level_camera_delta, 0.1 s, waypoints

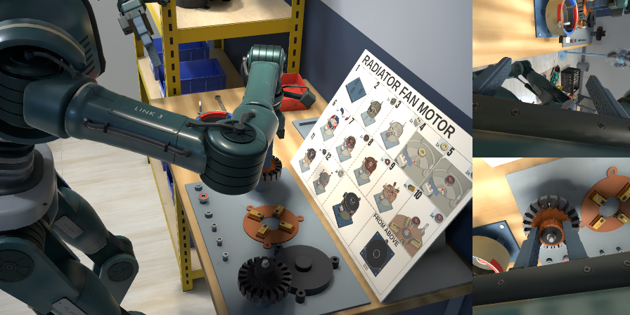R 57 619 888, 0 100 0, 28 0 -96, 33. L -202 532 1204, 40 59 -70, -5 -75 -66, 110. Base. Camera 711, 0 57 82, 100 -1 0

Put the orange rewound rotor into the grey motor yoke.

R499487501500501500483 L500500500 B500499500
